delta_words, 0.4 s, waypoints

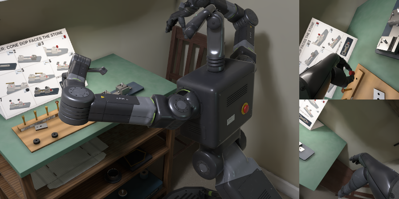R 143 557 1431, 0 100 0, -72 0 69, 96, tips 15 -12 123, 21 106 124, 4 106 125, -13 107 122, -28 104 102. L -323 729 1134, -25 96 -8, 31 0 -95, 4, tips 15 -33 124, 17 -58 125, 7 -45 63, -10 -43 56, -22 -42 51. Camera 810, 1 55 83, 100 -2 0

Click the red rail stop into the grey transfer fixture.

R away 1 tipaway 0 L right 85 up 27 away 58 ccw 8 close 4t503484495i502516494m500500500r500500500l500500500
